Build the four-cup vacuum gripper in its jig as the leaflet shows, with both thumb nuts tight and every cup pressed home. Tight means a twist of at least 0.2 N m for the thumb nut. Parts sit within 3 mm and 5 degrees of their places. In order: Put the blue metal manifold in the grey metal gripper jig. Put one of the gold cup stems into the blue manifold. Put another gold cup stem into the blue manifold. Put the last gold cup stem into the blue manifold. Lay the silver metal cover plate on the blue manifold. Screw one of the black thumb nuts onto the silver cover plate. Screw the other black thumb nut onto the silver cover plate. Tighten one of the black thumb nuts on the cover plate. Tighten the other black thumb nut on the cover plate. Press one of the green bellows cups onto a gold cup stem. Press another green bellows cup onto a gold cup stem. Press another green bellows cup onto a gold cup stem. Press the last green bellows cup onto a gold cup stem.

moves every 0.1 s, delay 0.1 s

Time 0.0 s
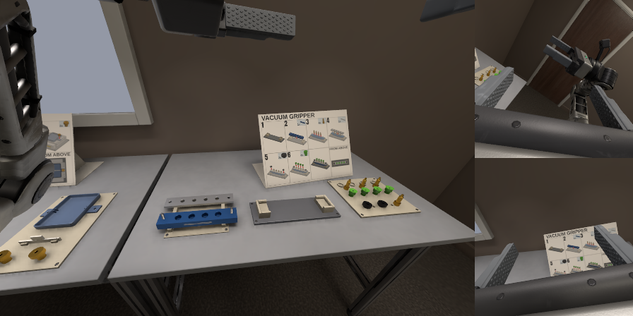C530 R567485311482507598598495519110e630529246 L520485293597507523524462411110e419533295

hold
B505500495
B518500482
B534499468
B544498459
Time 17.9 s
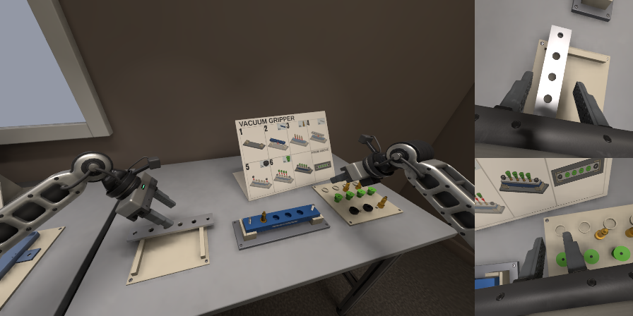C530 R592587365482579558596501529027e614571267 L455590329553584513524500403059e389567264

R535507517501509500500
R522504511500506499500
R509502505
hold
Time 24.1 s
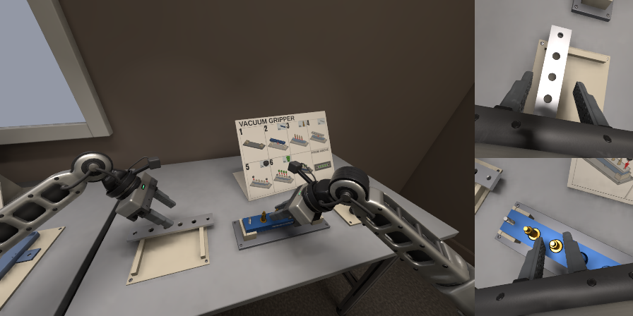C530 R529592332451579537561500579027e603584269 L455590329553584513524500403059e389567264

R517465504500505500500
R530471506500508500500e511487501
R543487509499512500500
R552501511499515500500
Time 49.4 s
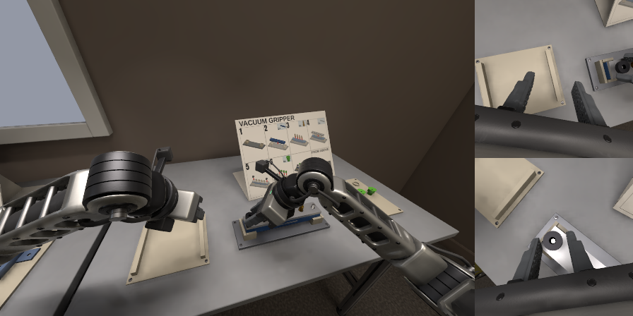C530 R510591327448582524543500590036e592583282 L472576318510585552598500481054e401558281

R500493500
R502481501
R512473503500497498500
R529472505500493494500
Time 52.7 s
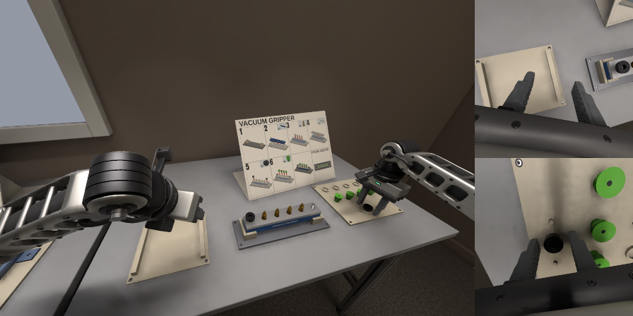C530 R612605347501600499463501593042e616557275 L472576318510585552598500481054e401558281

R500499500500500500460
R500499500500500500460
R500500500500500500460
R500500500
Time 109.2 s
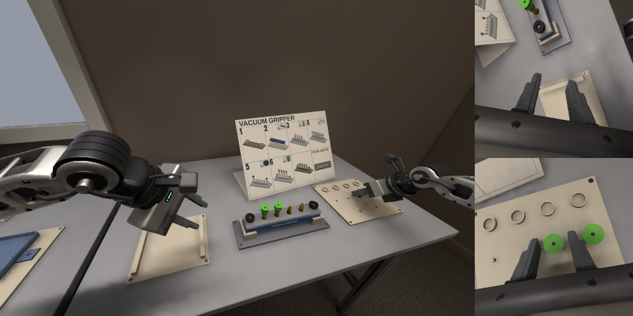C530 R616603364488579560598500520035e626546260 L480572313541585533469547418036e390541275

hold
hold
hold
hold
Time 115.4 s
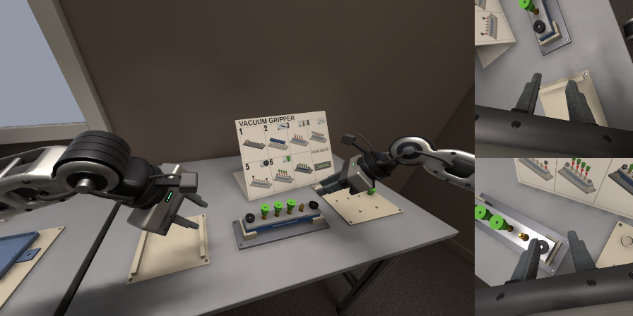C530 R567581345451579538562500579040e626543261 L480572313541585533469547418036e390541275

R546511518500520500500
R546511517500520500500
R546511517500520500500
R547511517500520499500
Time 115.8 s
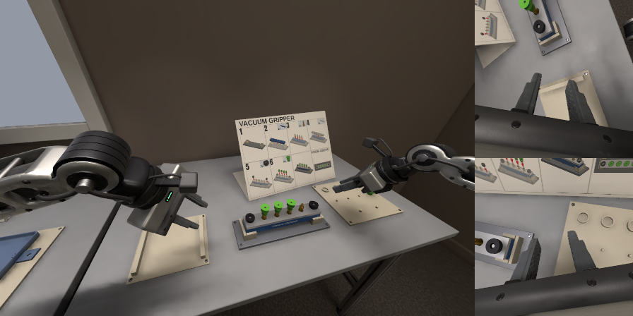C530 R587585353464579550582501558040e628540257 L480572313541585533469547418036e390541275

R546511517500520499500
R546511517500519500500
R546511517500519500500
R547511516500520500500
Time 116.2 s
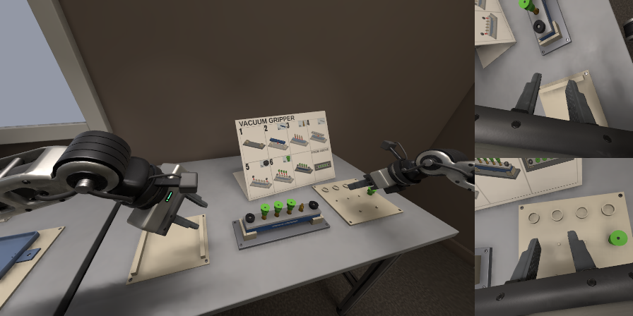C530 R607590360480579558595501532040e628541257 L480572313541585533469547418036e390541275

R546511515500520500500
R540510514500517499500
R531507511500513499500
R520504507500509500500
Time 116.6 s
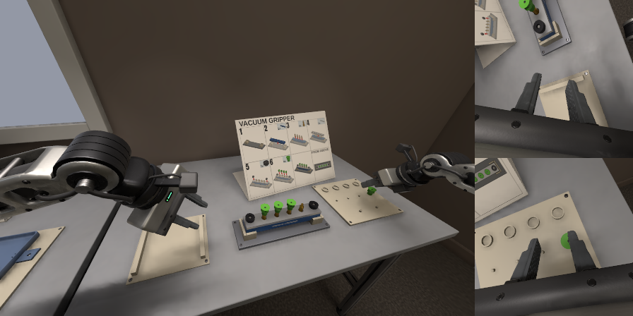C530 R625595366496579561600500506040e626544260 L480572313541585533469547418036e390541275

hold
hold
R500499500
hold
R500504500500500499500
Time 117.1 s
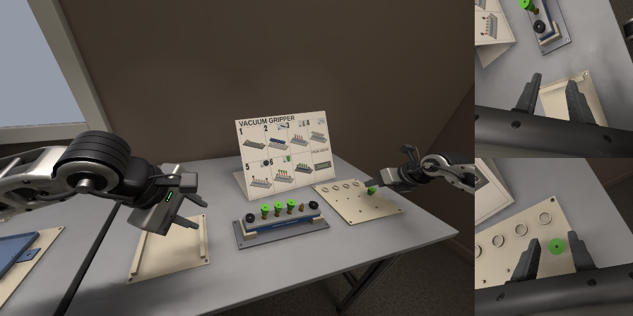C530 R628595367499579561600501500040e626545262 L480572313541585533469547418036e390541275

R500511499
R500516499
R500517499
R500513500
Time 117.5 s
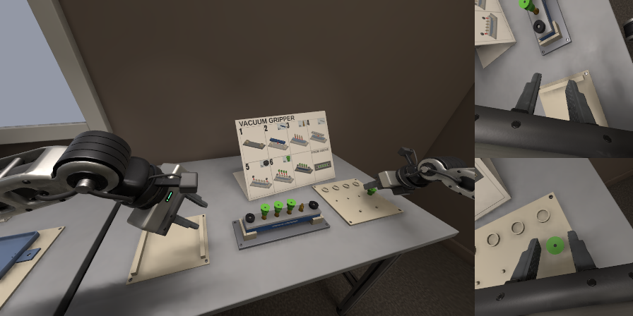C530 R629599367500579561600500500040e625546262 L480572313541585533469547418036e390541275

R500507500
hold
hold
R499499500500500500460
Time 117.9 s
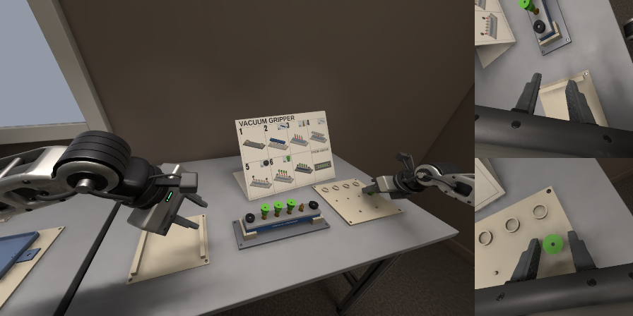C530 R629603367500579561600500500040e625547262 L480572313541585533469547418036e390541275

hold
hold
hold
R500500500
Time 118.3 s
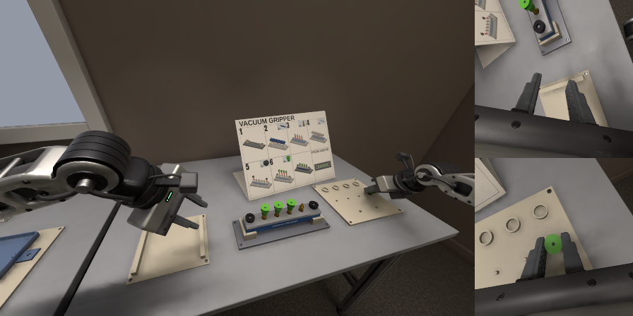C530 R629602367500579561600500500020e625547262 L480572313541585533469547418036e390541275

hold
hold
hold
hold
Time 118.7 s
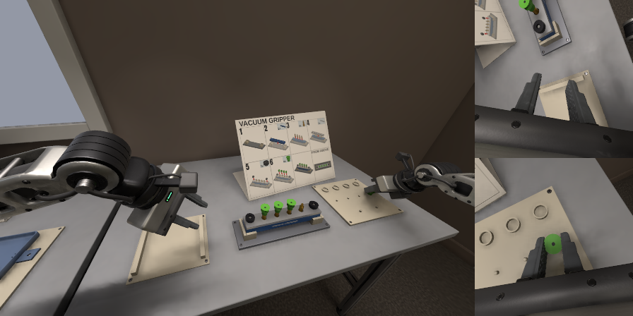C530 R629602367500579561600500500022e625547262 L480572313541585533469547418036e390541275

R497494499500499500500
R493488498500497500500
R479485494500491500500
R467486488500486500500
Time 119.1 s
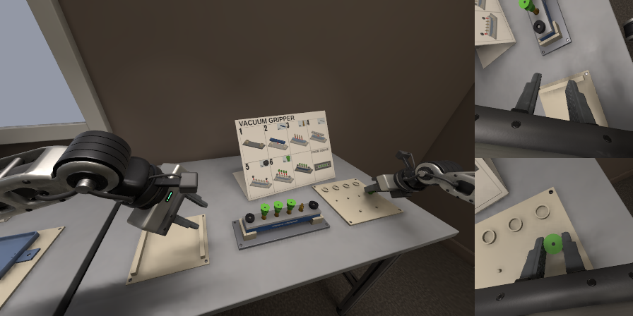C530 R627600367499579561600500502024e625546262 L480572313541585533469547418036e390541275

R460489485500482500500
R456490484500480500500
R454489484500480500500
R455489484500480500500
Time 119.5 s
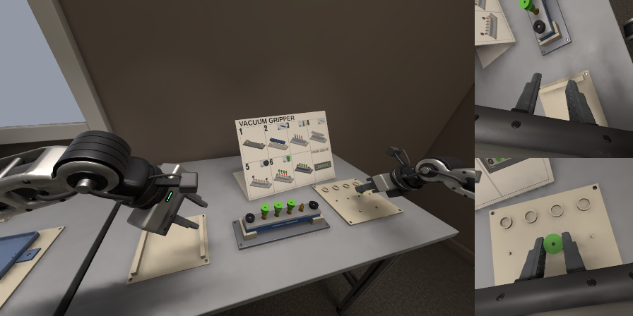C530 R611595361485579559596499526024e627543257 L480572313541585533469547418036e390541275

R455489483500480501500
R455490483499480501500
R455489483500480500500
R454489483500480500500
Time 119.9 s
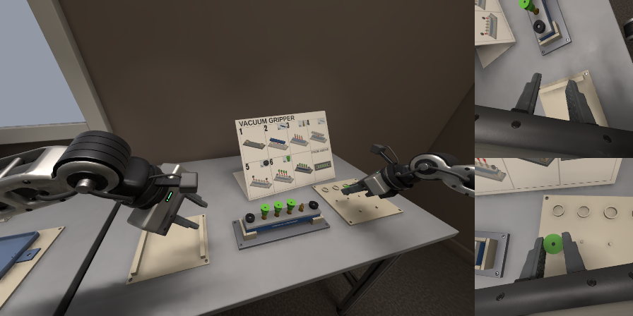C530 R592590354468579552585499553024e628541256 L480572313541585533469547418036e390541275

R455489482500480501500e499500506
R455489482500480501500
R456489483500480500500
R456490482499480500500
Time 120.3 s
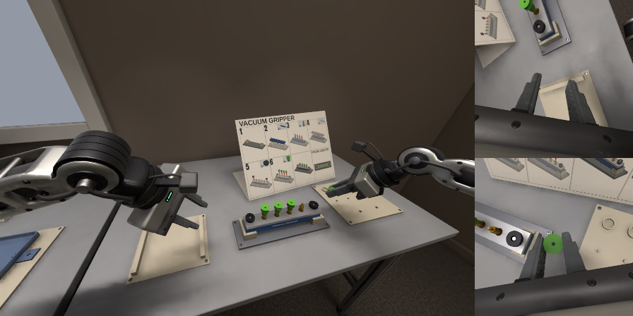C530 R572585346454579541565499576024e627541258 L480572313541585533469547418036e390541275

R456490482499480500500
R459492483500481500500
R468498487500486500500
R479504491500491501500
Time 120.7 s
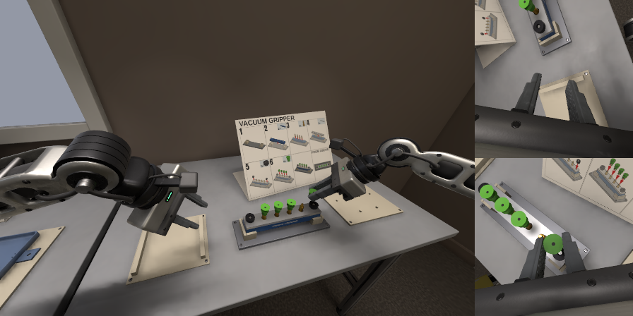C530 R554581339445579526541499591024e624545265 L480572313541585533469547418036e390541275

R490505495500495501500
hold
hold
hold
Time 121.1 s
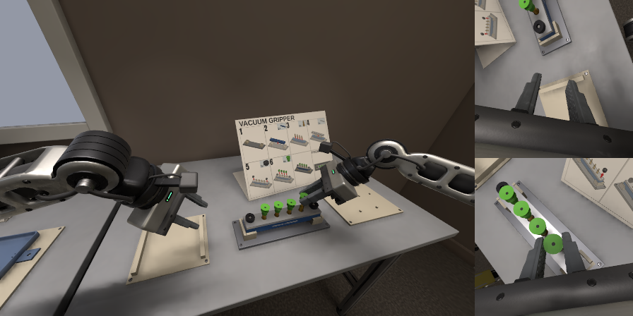C530 R548583336442579520532499595024e623547268 L480572313541585533469547418036e390541275

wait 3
R501500501
hold
R500500500
hold
R500501500
R500505500
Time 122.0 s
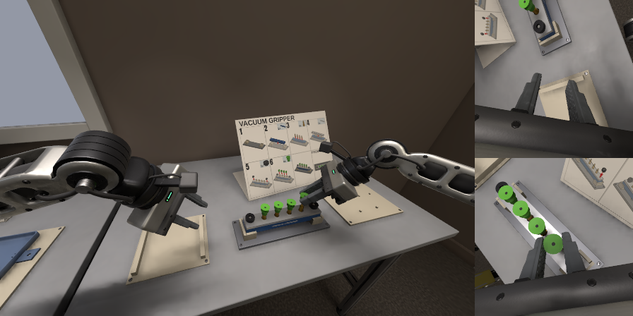C530 R548583337442579521533499595024e623547268 L480572313541585533469547418036e390541275

R499510499
R499511499
R500511500
R500512501
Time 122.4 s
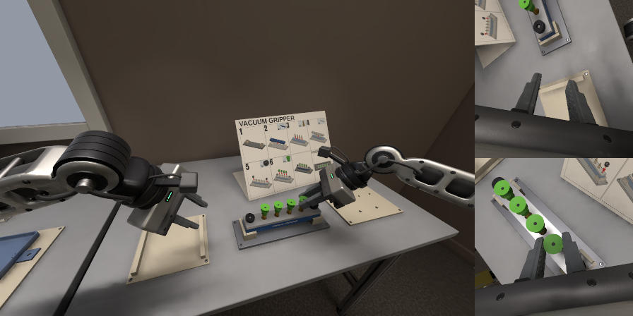C530 R548586336442579521533499595024e623548267 L480572313541585533469547418036e390541275

R500513499499500499500
R500514499
R500512499
R500509499
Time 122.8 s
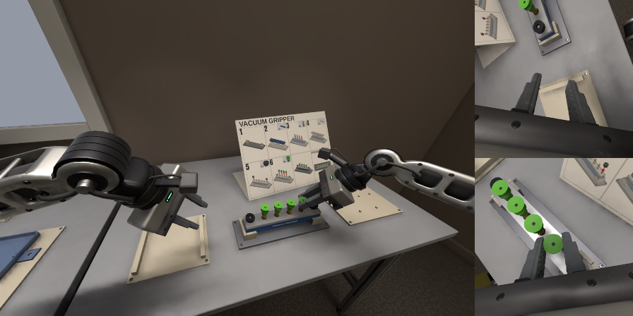C530 R548587337441578522533498594024e623548267 L480572313541585534469548418036e390541276

R500505499
R500501499
R500497499
hold
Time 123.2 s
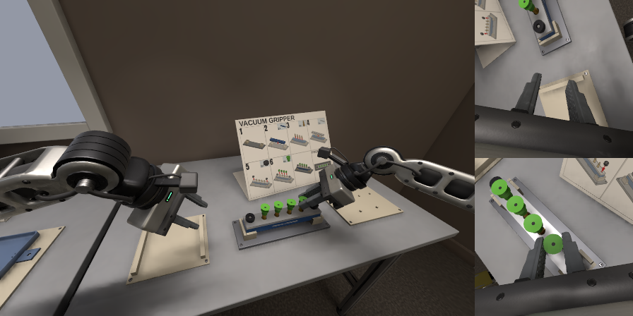C530 R548587337442579521533499594024e623548267 L480572313541585533469547418036e390541275

hold
R499497499500500501512
hold
hold
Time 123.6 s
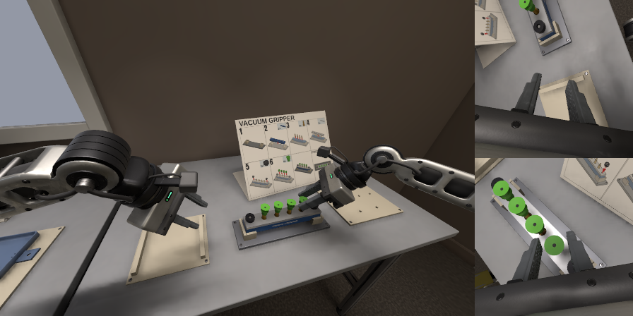C530 R548586336442579521533499595036e623548268 L480572313541585533469547418036e390541275

hold
R501498500
R502488500500501499500
R504477500500504499500
R510474500499509499500
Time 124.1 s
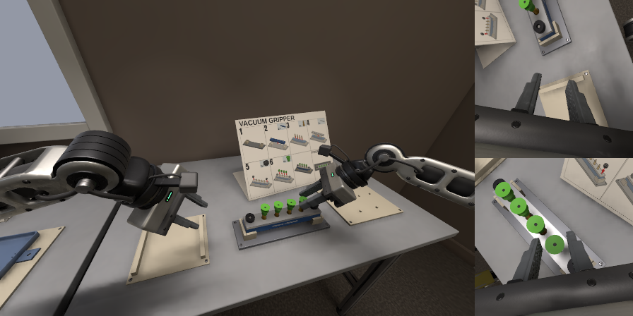C530 R548584336442579521533499594036e623547267 L480572313541585533469547418036e390541275

R516476500498514499500
R520482501498518499500
R521488501499520499500
R521492500499520499500
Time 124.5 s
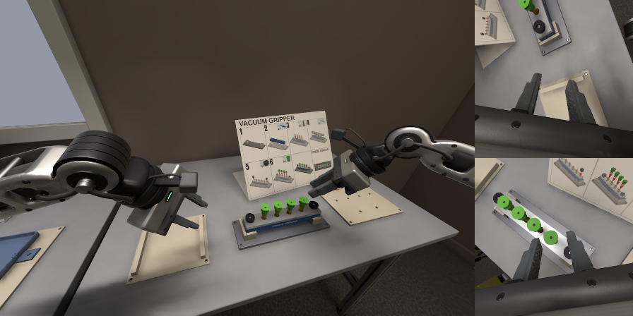C530 R554574336448580530551501586036e625543263 L480572313541585533469547418036e390541275

R521495500498519499500
R522496500498519498500
R522497500498520498500
R522497499499520498500
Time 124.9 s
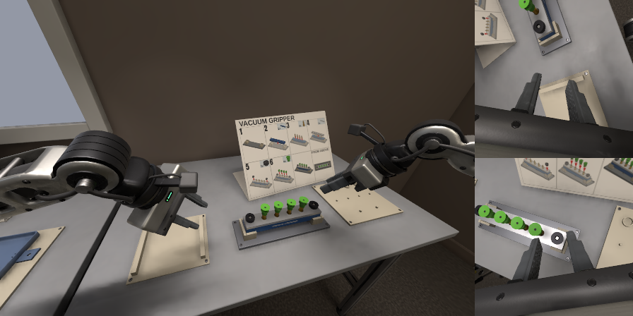C530 R564571336461582541574501568036e628538257 L480572313541585533469547418036e390541275

R522497499499520499500
R522497499498520499500
R522498499498519498500
R517498499499515498500
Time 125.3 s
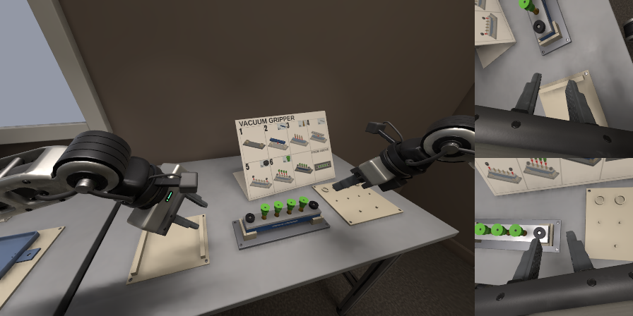C530 R573570336476584549590501543036e629536252 L480572313541585533469547418036e390541275

R513498499499511499500
R507499500
R502500500500502500500
hold
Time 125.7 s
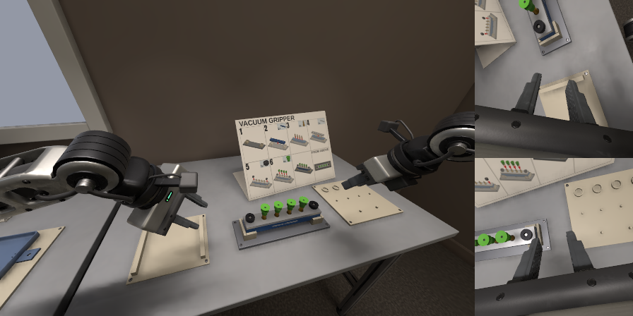C530 R579569336486585551596500527036e629535250 L480572313541585533469547418036e390541275

hold
hold
hold
hold
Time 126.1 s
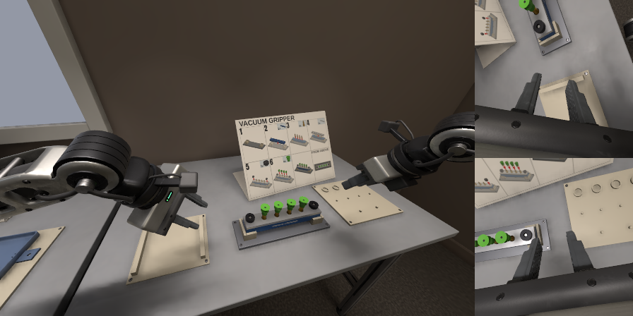C530 R579569336486585552596500526036e629535250 L480572313541585533469547418036e390541275

hold
hold
hold
hold
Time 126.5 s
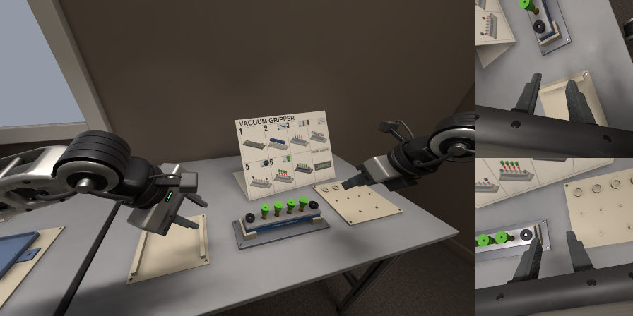C530 R579569336486585551596500527036e629535250 L480572313541585533469547418036e390541275

done
